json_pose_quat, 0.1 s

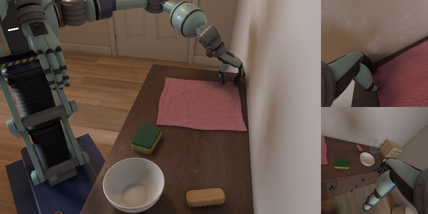R 451 46 1046, 0 0 -100, 100 0 0, 96, tips 15 -12 123, 21 106 124, 4 106 125, -13 107 122. L 486 688 817, 2 3 -100, -58 -81 -3, 36, tips 14 -20 124, 21 -72 125, 4 -72 125, -12 -72 122. Camera 1125 -66 1418, -66 43 -61, 54 84 0
{"right": {"position": [0.451, 0.046, 1.046], "rotation": [0.000, -0.707, -0.707, -0.001], "gripper": 0.096, "thumb": [0.015, -0.012, 0.123], "index": [0.021, 0.106, 0.124], "middle": [0.004, 0.106, 0.125], "ring": [-0.013, 0.107, 0.122]}, "left": {"position": [0.486, 0.688, 0.817], "rotation": [0.016, -0.951, 0.307, -0.006], "gripper": 0.036, "thumb": [0.014, -0.020, 0.124], "index": [0.021, -0.072, 0.125], "middle": [0.004, -0.072, 0.125], "ring": [-0.012, -0.072, 0.122]}}

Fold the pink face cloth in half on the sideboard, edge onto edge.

{"left": {"position": [0.484, 0.687, 0.813], "rotation": [0.017, -0.952, 0.307, -0.005], "gripper": 0.029, "thumb": [0.015, -0.024, 0.124], "index": [0.021, -0.067, 0.125], "middle": [0.004, -0.068, 0.125], "ring": [-0.012, -0.067, 0.122]}}
